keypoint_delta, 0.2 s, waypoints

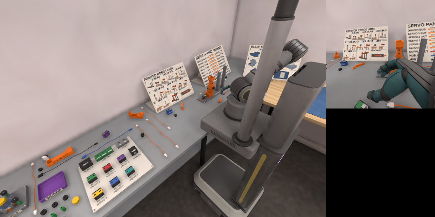R 381 657 922, -71 64 -30, -42 -5 90, 48, tips 13 9 105, 20 70 105, 6 70 105. Base. Camera 785, -7 62 78, 99 11 0

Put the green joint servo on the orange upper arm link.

R524553482470463496478467510t500500500i500500500m500500500 B500500500
